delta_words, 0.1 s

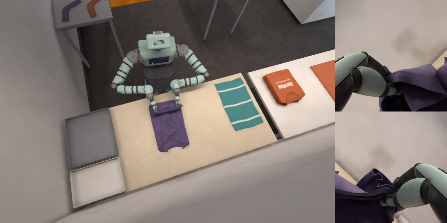R -69 1301 479, 22 68 -70, 21 -74 -64, 0, tips 13 32 106, 18 44 106, 4 44 108. L 122 1302 525, 12 67 -73, -11 74 67, 0, tips 13 -31 106, 18 -44 106, 3 -39 105. Base. Camera 1430, 2 94 34, 100 -3 0

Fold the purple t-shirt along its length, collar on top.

R left 1 up 1 away 1 tipaway 0t505541476i497474485m501483490 L left 1 up 1 away 1 tipaway 0t505459476i497526485m501512492 B548502501
